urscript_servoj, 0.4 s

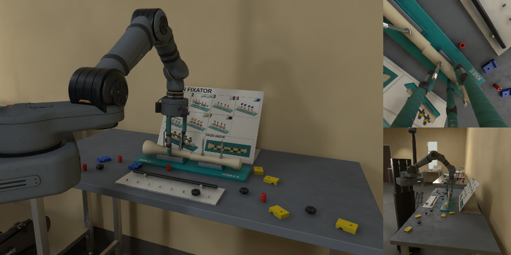R joints -5 -38 49 86 -13 55 -104, 517 302 903, -4 -2 -100, -75 -66 4, 44. Torso joints 799. Base. Camera 109 -679 1273, 43 87 -26, 90 -44 2
servoj([-0.0912, -0.6580, 0.8578, 1.4997, -0.2329, 0.9665, -1.8118])
rq_move(168)
set_torso([0.799])
set_base([0.000, 0.000, 0.0000])

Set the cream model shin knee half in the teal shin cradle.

servoj([-0.0658, -0.7027, 0.8369, 1.5688, -0.2229, 0.8685, -1.7513])
rq_move(187)
set_base([0.000, 0.000, -0.0004])
